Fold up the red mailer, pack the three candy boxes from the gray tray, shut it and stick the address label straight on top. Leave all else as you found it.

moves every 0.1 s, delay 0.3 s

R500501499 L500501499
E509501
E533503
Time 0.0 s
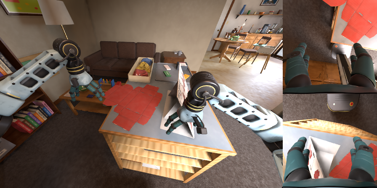C538 R547591304498600500400498497112t519434631i519566631m481566631r481434631e611569276 L436575337501600502600499502112t519566631i519434631m481434631r481566631e398551277 E499538

E566506
E600509
E625511
E637512
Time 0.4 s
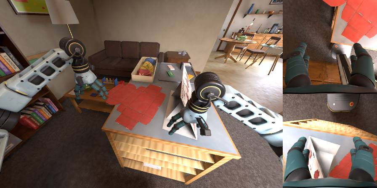C539 R552591301499600500400499504112t519434631i519566631m481566631r481434631e614569269 L443575341501600501600499496112t519566631i519434631m481434631r481566631e401551284 E503539

E632512
E612510
E579507
hold
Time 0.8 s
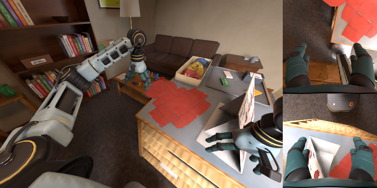C541 R583590268499600500414499551112t519434631i519566631m481566631r481434631e622568210 L507573356502600501586499448112t519566631i519434631m481434631r481566631e443550326 E532541

L499500499
hold
hold
hold
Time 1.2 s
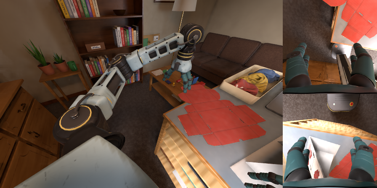C543 R593589240499600501436499577112t519434631i519566631m481566631r481434631e611567173 L550573348502600500564499423112t519566631i519434631m481434631r481566631e480550341 E551543

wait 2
R502499488501498498500e499492484
R506497475503495497500e495483464
R511494458505491495500e486471437
R515491446507488494500
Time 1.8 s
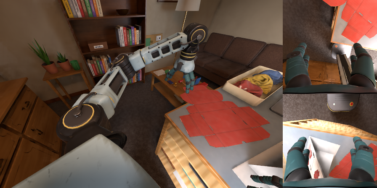C543 R593589239499600501437499577112t519434631i519566631m481566631r481434631e610567171 L551573348502600500563499422112t519566631i519434631m481434631r481566631e481549341 E552543

R518489443508486493500
R520487446508486492500
R522486453508486492500
R524484458508486492500
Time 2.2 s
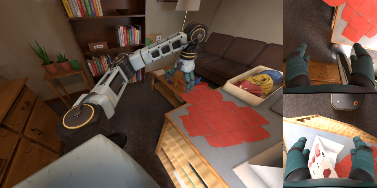C543 R597587226504600508429498570112t519434631i519566631m481566631r481434631e606559154 L551572348502600500563499422112t519566631i519434631m481434631r481566631e481549341 E552543

R528481463509485493500
R531478466510484494500
R534475470511484494500
R535474474512484494500
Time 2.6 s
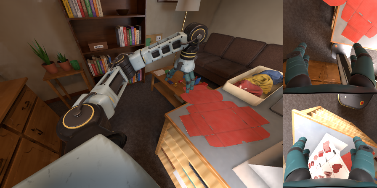C543 R606582211510598519418498557112t519434631i519566631m481566631r481434631e588548130 L551572348502600500563499422112t519566631i519434631m481434631r481566631e481549341 E552543

R535474480512484493500
R534475486512484494500
R531477494511484494500
R528479501511484494500
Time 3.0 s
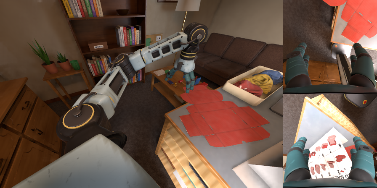C543 R617573202511593534409496541112t519434631i519566631m481566631r481434631e573543121 L552572348502600500563499422112t519566631i519434631m481434631r481566631e481549342 E552543

R526482510512484495500
R526484517512484497500
R529486523513484498500
R533487528513484498500
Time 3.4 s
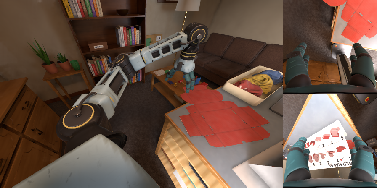C543 R628565201509587548403498522112t519434631i519566631m481566631r481434631e573544121 L552572348502600500563499422112t519566631i519434631m481434631r481566631e481549342 E552543

R537489534513484499500
R539491537512485499500
R534494536511487499500
R526496530509490498500
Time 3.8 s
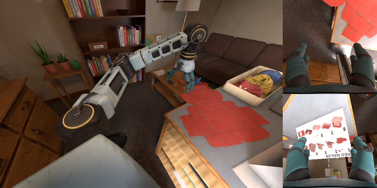C543 R638560209500579561400498503112t519434631i519566631m481566631r481434631e583547126 L552572348502600500563499422112t519566631i519434631m481434631r481566631e481549342 E552543

R515498519
hold
hold
hold
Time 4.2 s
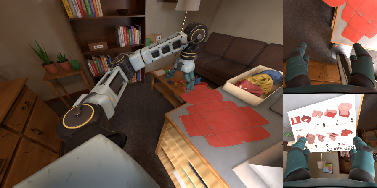C543 R648557220490572569401498487112t519434631i519566631m481566631r481434631e597552139 L551572348502600500563499422112t519566631i519434631m481434631r481566631e481549341 E552543

R499500500500500500500
hold
hold
hold
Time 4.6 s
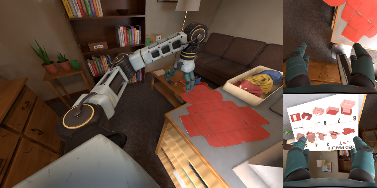C543 R650557221490571570401499487112t519434631i519566631m481566631r481434631e599552141 L551572348502600500563499422112t519566631i519434631m481434631r481566631e481549342 E552543

R498499500e500495500 L498499499e501496500
R498493500e500489500 L498493499
R498484500e500481501 L499484500e502482499
R498475499e502476503 L499475500e503475499
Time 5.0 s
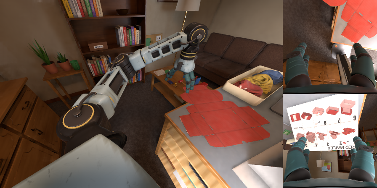C543 R650557221490571570401499486112t519434631i519566631m481566631r481434631e599553142 L551572348502600500563499422112t519566631i519434631m481434631r481566631e481549341 E552543

R498469499e503474504 L499469500e504471499
R499469500e503473504 L498469500e503470499
R499470500e503473504 L499471500e502471499
R499474500e502474503 L499475500e502473500
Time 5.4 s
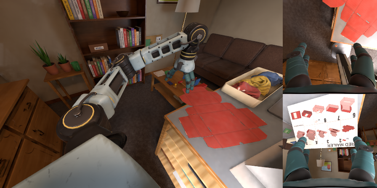C543 R649556221490571570401499486112t519434631i519566631m481566631r481434631e599553141 L551572348502600500563499422112t519566631i519434631m481434631r481566631e481550341 E552543

R498474500e502474502 L499475500e502472500
R498475500e501472501 L498475499e501472500
R498479500e499472499 L498479499e499473500
R498487499 L498487500
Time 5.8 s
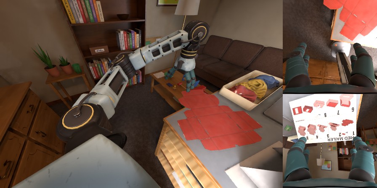C543 R650555221490571570401499486112t519434631i519566631m481566631r481434631e599553142 L551571348502600500563499422112t519566631i519434631m481434631r481566631e481550341 E552543

hold
hold
hold
hold
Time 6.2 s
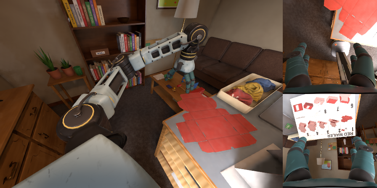C543 R650557221490571570401499486112t519434631i519566631m481566631r481434631e599552141 L551572348502600500563499422112t519566631i519434631m481434631r481566631e481550342 E552543

hold
L498500499
B500501499
B502507496
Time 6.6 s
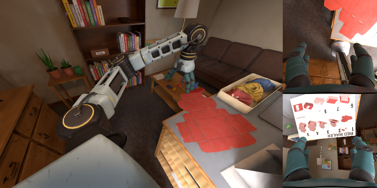C543 R649557221490571570401499486112t519434631i519566631m481566631r481434631e599552141 L551572348502600500563499422112t519566631i519434631m481434631r481566631e481549341 E552543

B504515490
B507525483
B509534477
R497499503 B512542472
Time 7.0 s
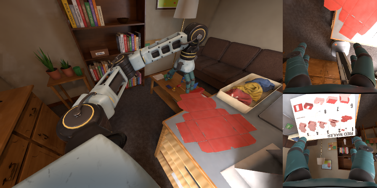C543 R649557221490571570401499486112t519434631i519566631m481566631r481434631e599552142 L551572348502600501563500422112t519566631i519434631m481434631r481566631e480549342 E552543

B515549467
B517556462
B518561458
B519565456
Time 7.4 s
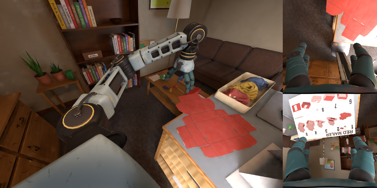C543 R649557222490571570401499486112t519434631i519566631m481566631r481434631e601552141 L551572348502600500563499422112t519566631i519434631m481434631r481566631e480549339 E552543

B521567454
B521569453
B521570453
B521569454
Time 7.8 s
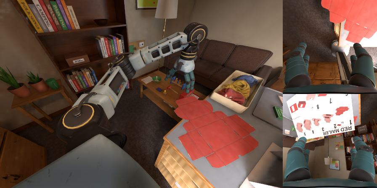C543 R650557222490571570401499486112t519434631i519566631m481566631r481434631e602552140 L551572348502600500563499422112t519566631i519434631m481434631r481566631e480549338 E552543

B520566455
B519562457
B517558460
B515552465
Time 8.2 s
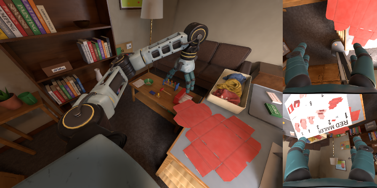C543 R650557221490571570401499486112t519434631i519566631m481566631r481434631e602552140 L552572348502600500563499422112t519566631i519434631m481434631r481566631e481549338 E552543

B513545470
B511537475
B508529480
B505520486
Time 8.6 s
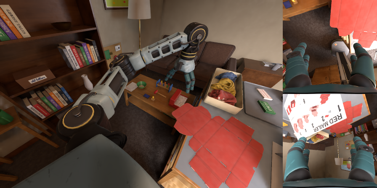C543 R650557221490571570401499486112t519434631i519566631m481566631r481434631e601552139 L551572347502600500563499422112t519566631i519434631m481434631r481566631e481549338 E552543

B503511493
hold
hold
hold
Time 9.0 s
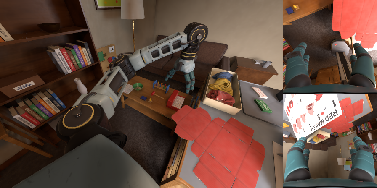C543 R650556221490571570401499486112t519434631i519566631m481566631r481434631e599552140 L551572347502600500563499422112t519566631i519434631m481434631r481566631e481549340 E552543

hold
hold
hold
E490502
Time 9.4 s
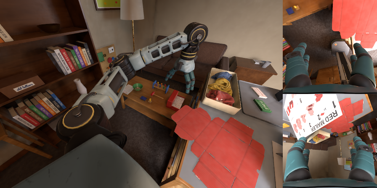C543 R650557221490571570401499486112t519434631i519566631m481566631r481434631e599552141 L551572348502600500563499422112t519566631i519434631m481434631r481566631e481549342 E552543

E467506
E433512
E399518
E373522
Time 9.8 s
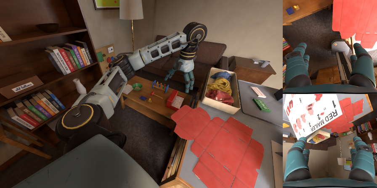C543 R650557224489571570401499485112t519434631i519566631m481566631r481434631e600552143 L549572348502600500564499423112t519566631i519434631m481434631r481566631e479549341 E551543

E361525
E364524
E382521
E413515
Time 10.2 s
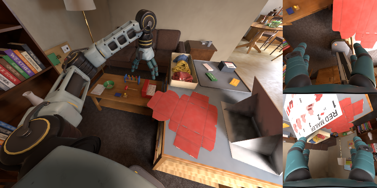C547 R638555283462571559415499447112t519434631i519566631m481566631r481434631e625550189 L496570358501600501589499455112t519566631i519434631m481434631r481566631e435547323 E527547

hold
hold
hold
hold
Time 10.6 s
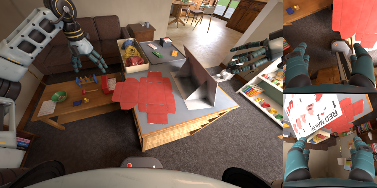C552 R597553340439571535449499414112t519434631i519566631m481566631r481434631e628548250 L437568341501600501600499501112t519566631i519434631m481434631r481566631e398545282 E500552

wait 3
Rt500499500i500501500m500501500r500499500
Rt500493497i500508497m500508497r500492497
Rt500483491i500517491m500517491r500483491
Rt500476485i500524485m500524485r500476485
Rt500479485i500522484m500522484r500478484
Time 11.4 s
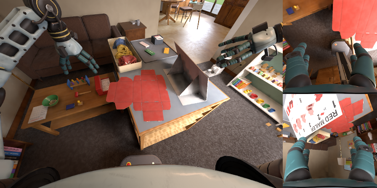C553 R591553344437571532454499411112t519434631i519566631m481566631r481434631e627548257 L431568338501600501600499506112t519566631i519434631m481434631r481566631e395545277 E497553

hold
hold
hold
Rr500499499
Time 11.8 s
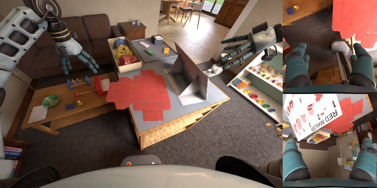C553 R591553344437571532454499411112t519410617i519588619m481588619r481412619e627548257 L431568338501600501600499506112t519566631i519434631m481434631r481566631e395545277 E497553

R495500498500499499500
R485500498499498497500
R471501497498496494500
R454503496496494490500
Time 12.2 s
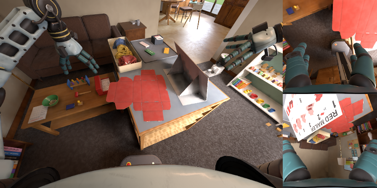C553 R591553344437571532454499411112t519406613i519595613m481595613r481406613e627548257 L431568338501600501600499506112t519566631i519434631m481434631r481566631e395545277 E497553

R443505496495492488500
R438506496495491486500
R438507497495491486500
R440509498495490486500
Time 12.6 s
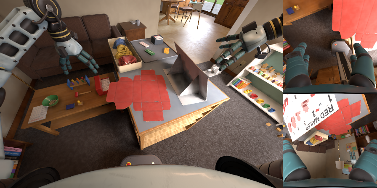C553 R581553344441576527458500409112t519406613i519595613m481595613r481406613e626548260 L431568338501600501600499506112t519566631i519434631m481434631r481566631e395545277 E497553

R444510499495490486500
R448511501495490486500
R453513504495491486500
R458515507496492486500
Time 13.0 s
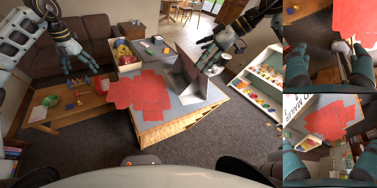C553 R562556343452586517468500405112t519406613i519595613m481595613r481406613e620548272 L431568338501600501600499506112t519566631i519434631m481434631r481566631e396545277 E497553

R462518509497492487500
R465522510498492489500
R467527510499492490500
R468533510500493490500
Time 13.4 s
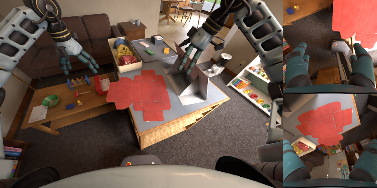C553 R547560344466594507478499403112t519406613i519595613m481595613r481406613e609546285 L431568338501600502600499506112t519566631i519434631m481434631r481566631e396545277 E497553

R470538510500493490500
R471543511500493490500
R473548512500493491500
R474553513500493491500
